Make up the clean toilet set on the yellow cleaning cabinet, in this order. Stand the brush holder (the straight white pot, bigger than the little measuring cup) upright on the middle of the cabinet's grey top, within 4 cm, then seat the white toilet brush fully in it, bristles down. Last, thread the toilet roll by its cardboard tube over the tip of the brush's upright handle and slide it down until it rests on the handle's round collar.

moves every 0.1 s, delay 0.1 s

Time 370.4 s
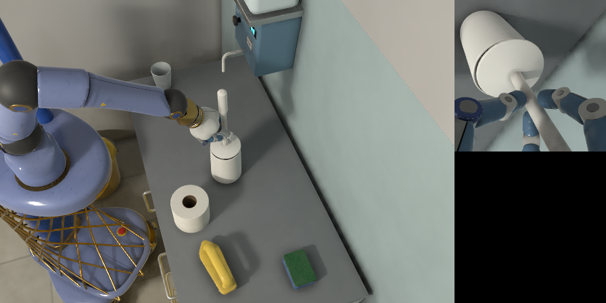C556 R498738425548584526574446539014t500487645i513509646m487509646e402645386

R498501500500500500500t500499500i501500500m500499500
Rt500498500i501501500m499501500
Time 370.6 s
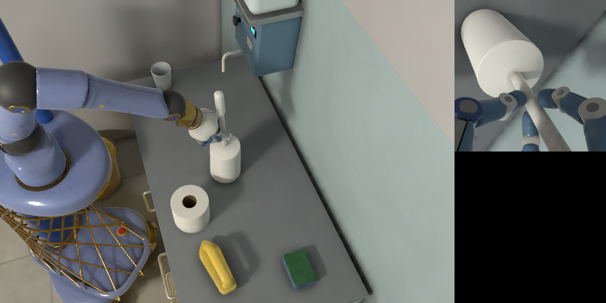C556 R497739425548584526574446539015t500487645i514509646m486509646e401644386

R500499500t500497500i501501500m499501500
Rt500497500i502501500m498501500
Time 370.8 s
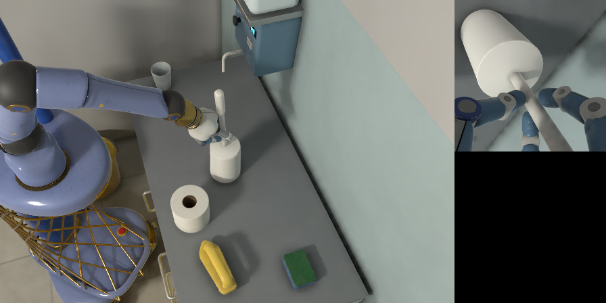C556 R497738426548584526574446539017t500485645i515510646m485509647e401644386

Rt500493501i505503500m495503500
Rt500490501i509505500m492504500
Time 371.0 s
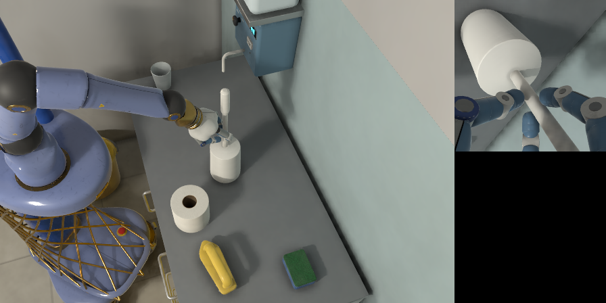C556 R497738425548584526574446539021t500483645i517511646m484510647e401644386

Rt500491501i507503500
Rt500494500
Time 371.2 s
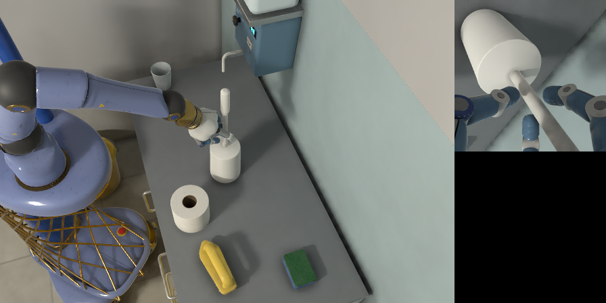C556 R497738425548584526574446539034t500476646i522514646m479513647e401644386

Rt500497500
hold
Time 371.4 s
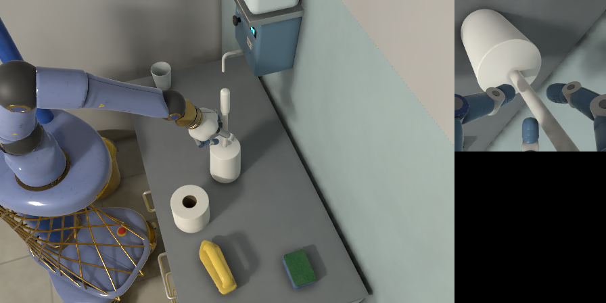C556 R497738425548584526574446539038t500473646i523514646m477514647e401644386

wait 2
R490497494t500494500i505503500m494503500
R479494488t500497500i503502500m497502500
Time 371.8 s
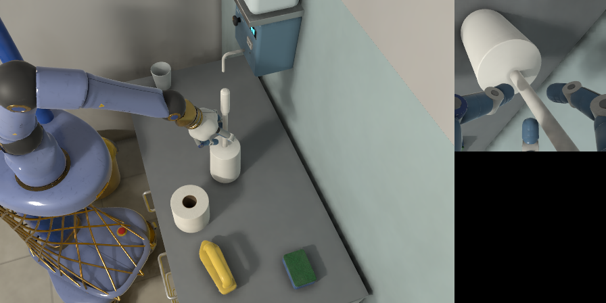C556 R497738425548584526574446539038t500473646i524514646m477514647e399644386

R472495482t500492500i507504500m493504500
R469499477t500498500i502501500m498501500e470494485
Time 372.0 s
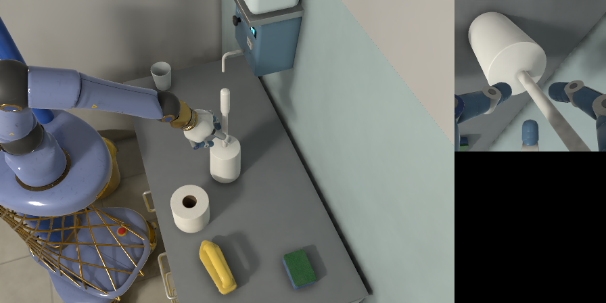C556 R491737422548584526574445539045t500469646i527515646m473515647e393642384

R470505470500502501500t500493500i506503500m494504500e471497483
R470510465500503501500t500497500i502501500m497501500
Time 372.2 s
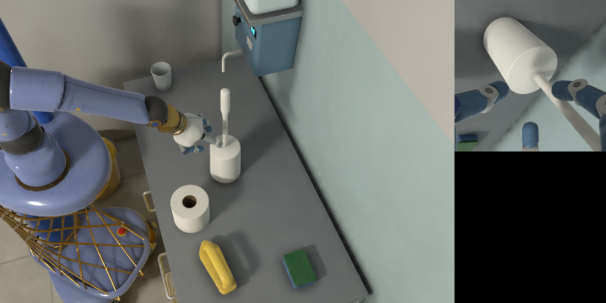C556 R484737416548584525574445538051t500466646i529517646m471517647e387641381

R471512463500503501500t500492500i507504500m493504500
R471513461500503501500t500489500i510506500m490505500
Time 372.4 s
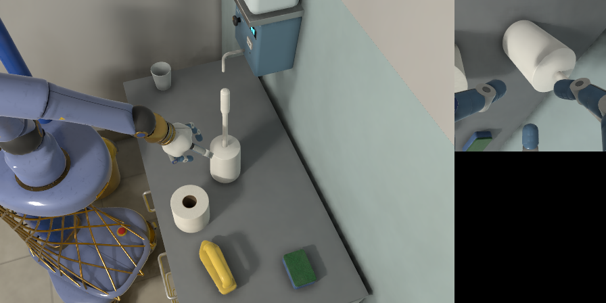C556 R478740408549584524576446537057t500463646i531518646m469518647e380641377

R471515460500503501500t500485500i514508500m486508500
R471516460499503501500t500483500i516509500m484509500
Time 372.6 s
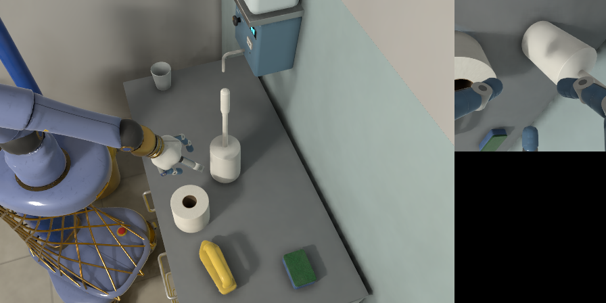C556 R471743400549584523577446535070t500456646i537521647m463521647e374642373

R472515463499503501500t500482500i516510500m484510500
R474512467500503501500t500482500i517510500m484510500
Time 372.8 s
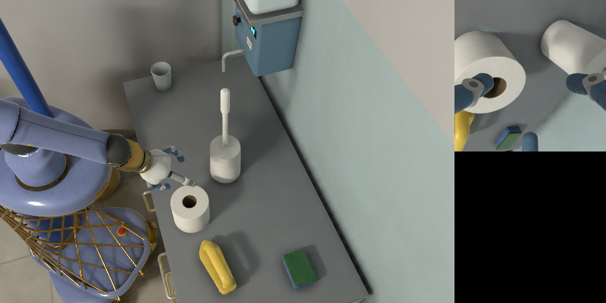C556 R464746391549584521577446533091t500446647i546527647m454527647e369644369

R480510475500502501500t500483500i516510499m484510499
R487507484499501501500t500481500i516509500m484509500
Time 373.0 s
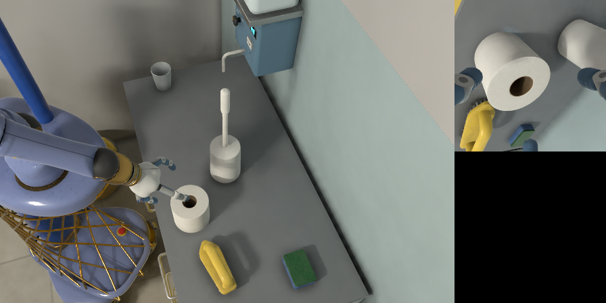C556 R459749384550584521578446531115t500434647i556533647m444533647e364645366

R493504492499501501500t500487500i512507499m488507499
Ri507504500
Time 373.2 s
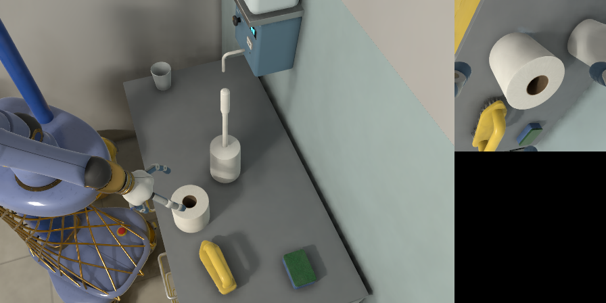C556 R456750381549585520579447531139t500422647i567539647m433539647e362646366

Rt500497500
Rt500499500
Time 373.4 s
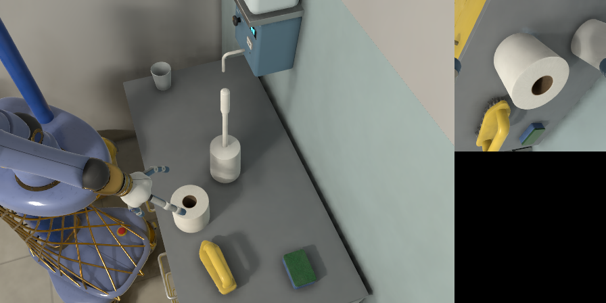C556 R456750381549585520579447531142t500419647i571541646m430541646e363645366

Rm499500500
R501501500
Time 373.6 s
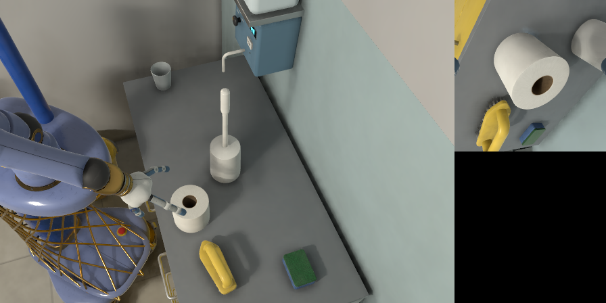C556 R456750381549585520579447531142t500417647i571541647m430541646e363645366

R505509501
R510519503
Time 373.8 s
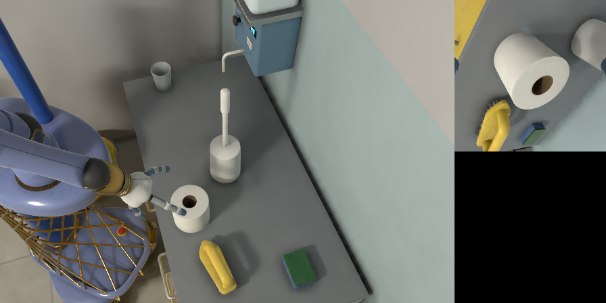C556 R456751381549585520579447531142t500418647i571541647m429541646e365646365

R513528503
R513533503
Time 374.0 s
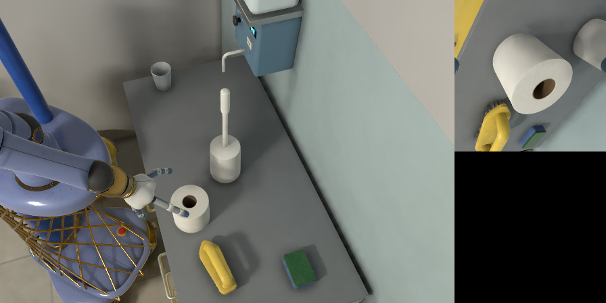C556 R459756382549585520579447531142t500418647i571541647m429541646e372648363

R512531503
R511527502
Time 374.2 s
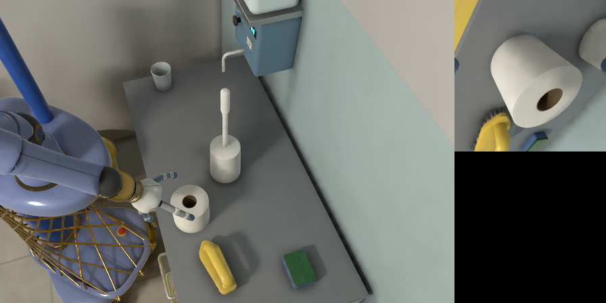C556 R462764383549585520579447531142t500418647i571541647m429541646e380651361

R509521502
R508515502
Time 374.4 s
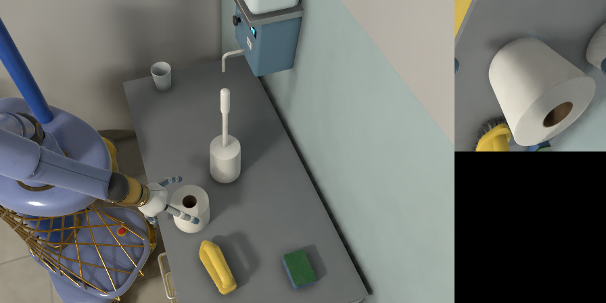C556 R464770383549585520579447531142t500418647i571541647m429541646e386653360

R504507501
hold
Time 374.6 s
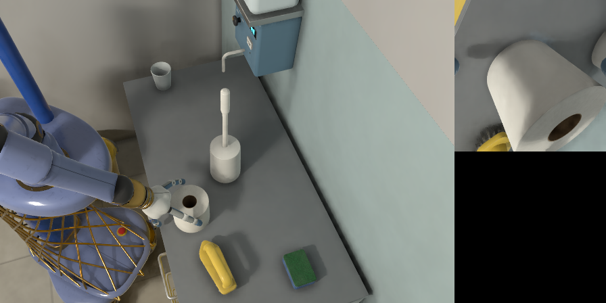C556 R466773383549585520579447531142t500418647i571541647m429541646e389654360

hold
R500500500t500503500i498498500m503498500
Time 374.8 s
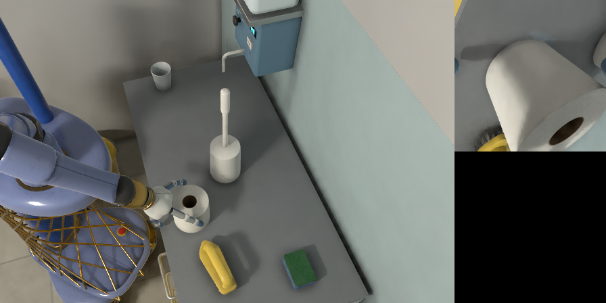C556 R466772383549585520579447531142t500418647i571541647m429541646e389654361

Rt500509500i493496500m508496500
Rt500512500i490494500m511494500
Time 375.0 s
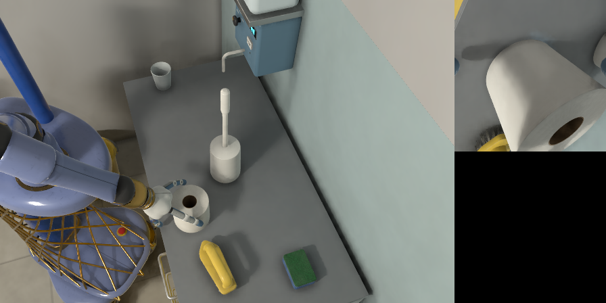C556 R466773383549585520579447531142t500420647i570540647m431540647e389654361

Rt500511500i490495500m510494500
Rt500508500i491495500m509495500
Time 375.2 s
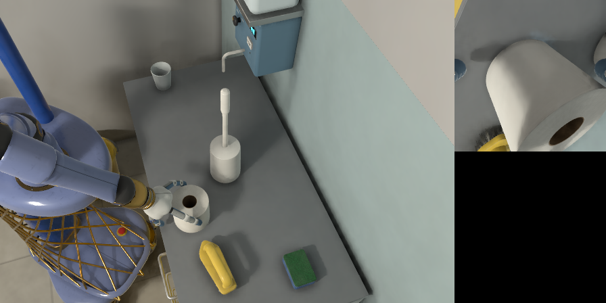C556 R466773383549585520579447531128t500428647i563536647m438536647e389654361

Rt500506500i501501500m499501500
Rt500504500m498502500
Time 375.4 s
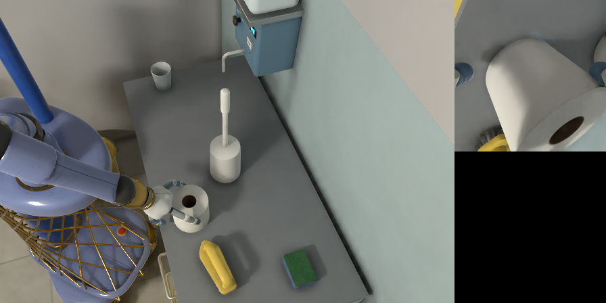C556 R466773383549585520579447531121t500433647i561534647m440534646e389654361

Rt500498501i492496502m509495502
Rt500507502i477487501m523487501
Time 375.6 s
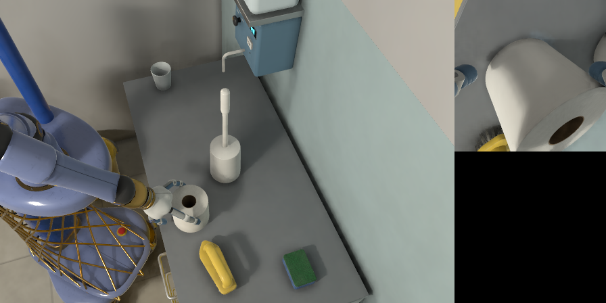C556 R466773383549585520579447531122t500436647i562536647m438536646e389654361

Rt500518501i465480498m535480498
Rt500521500i464480497m537480497
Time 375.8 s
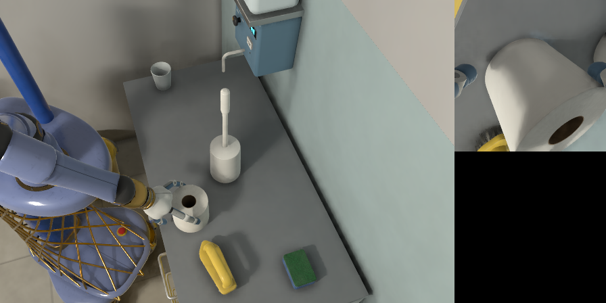C556 R466772383549585520579447531115t500437648i559532647m441531647e389653361

hold
Rt500503500i469488499m531488498
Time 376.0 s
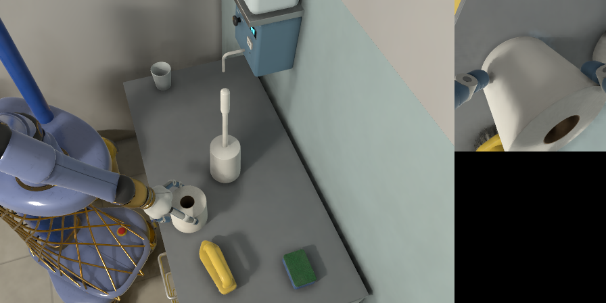C556 R466772383550585520579447531100t500451648i557526647m444526647e389653361

Rt500494501i479495501m521494500
Rt500486500i490501501m510501501
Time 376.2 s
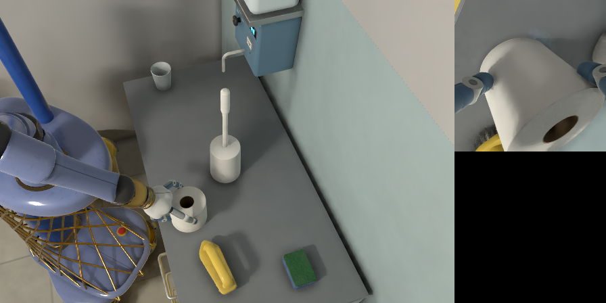C556 R466772383549585520579447531098t500450649i555526647m446525647e389653361

Rt500482499i498505500m503505500
Rt500488497i500504499m499505499
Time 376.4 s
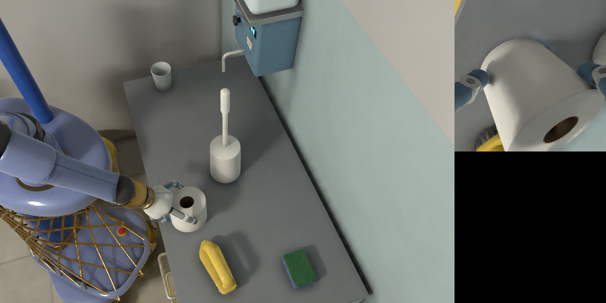C556 R466772383549585520579447531107t500439649i555528647m445527647e389654361

Rt500498498i500505499m499505499
Rt500502499m500505500
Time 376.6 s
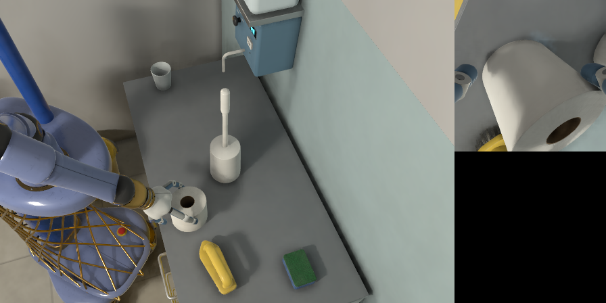C556 R466773383549585520579447531113t500434647i557530646m443530646e389654361

Ri498503500
R500498500i497502500m502503500
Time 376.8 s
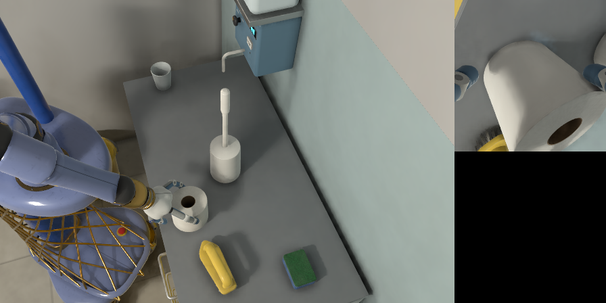C556 R466773383549585520579447531114t500436647i557532646m443533646e389654361

R499488500m503501500
R499475501m504500500
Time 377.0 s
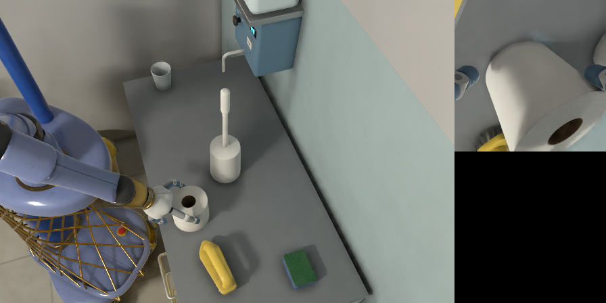C556 R466770383549585520579447531115t500436647i557533646m442534646e387652361

R500466502i496500500
R502461503m505499501
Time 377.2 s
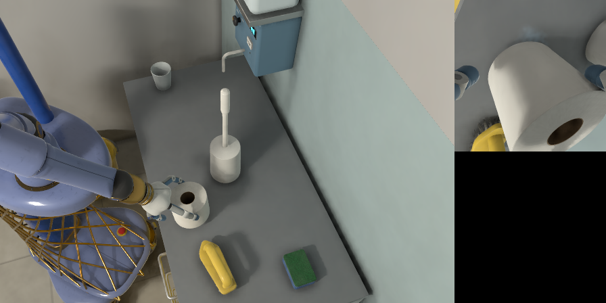C556 R466763384549585519579447531115t500436647i557533646m442534646e382649364

R503458504i495499501
R503455505m506498501
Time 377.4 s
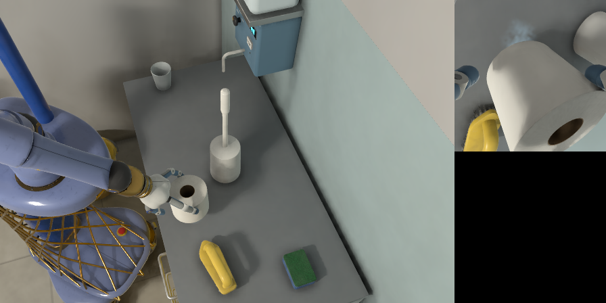C556 R466754384549585519579448531115t500436647i557533646m442534646e376646367

R505452506i494499501
R507450506m507498500
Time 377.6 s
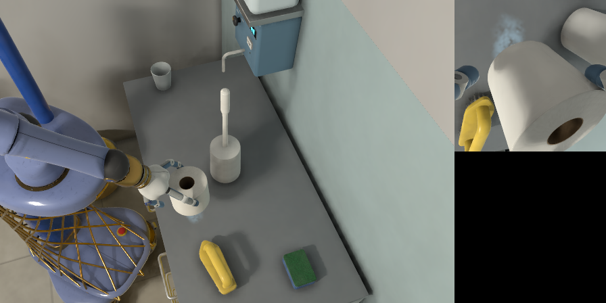C556 R467743386549585519579448531115t500436647i557533646m443533646e371643371

R507450507i493498501
R507449507m508498500
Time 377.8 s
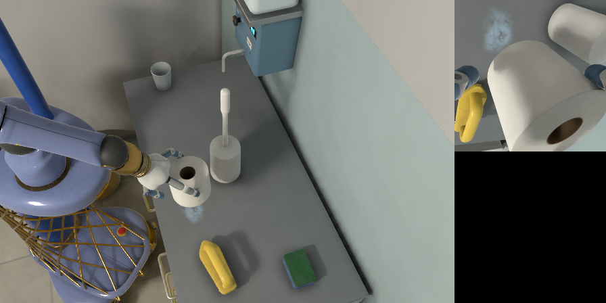C556 R469732387549585519579448531114t500436647i557533646m443532646e366641374

R507449508i492498501
R507449509
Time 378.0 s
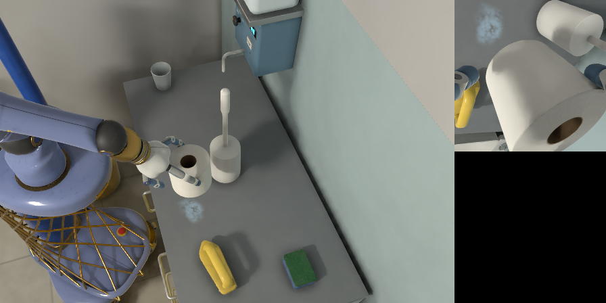C556 R470721389549585519579448531114t500436647i558532646m443532646e363639378

R507448509i491498501m508499501
R506447509i490498501
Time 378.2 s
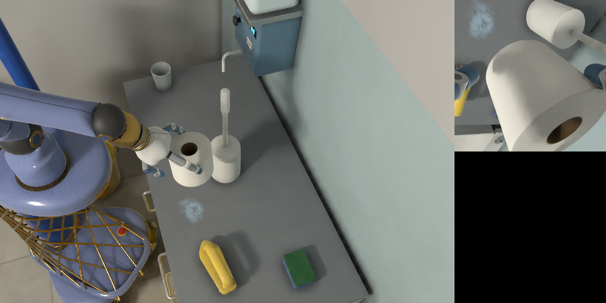C556 R472709391549585519579448531113t500436647i557532646m444532646e362638381

R506448509m509499501
R506448510i490498501
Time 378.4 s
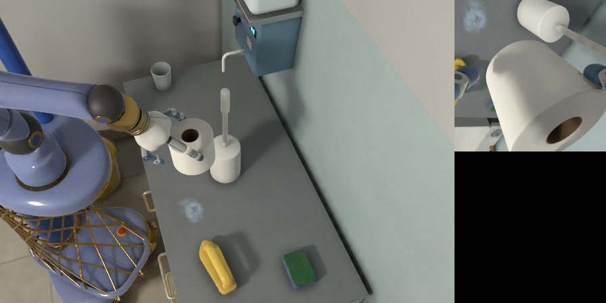C556 R473698393549585519579448531113t500436647i557532646m443532646e361637382

R507449512
R508450514i490498501
